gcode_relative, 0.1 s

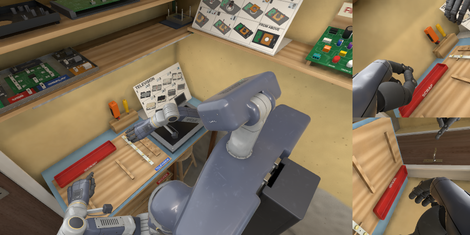R 518 23 1064, 68 0 -73, 0 100 0, 68, tips 14 5 124, 21 89 125, 4 88 125, -12 89 122, -28 91 109. L 439 334 1062, 38 -21 -90, -79 43 -44, 0, tips 33 -78 95, 28 -106 124, 5 -40 64, -10 -37 59, -22 -38 55. Base. Camera -49 336 1828, 48 -50 -72, -73 -68 -1

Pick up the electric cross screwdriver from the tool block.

T1 G91 G1 X-0.4 Y0.2 Z0.2 A0.0 B0.0 C0.0 S68.6
T2 G91 G1 X-0.4 Y0.2 Z0.1
M100 (base) 20.2 9.3 -0.2
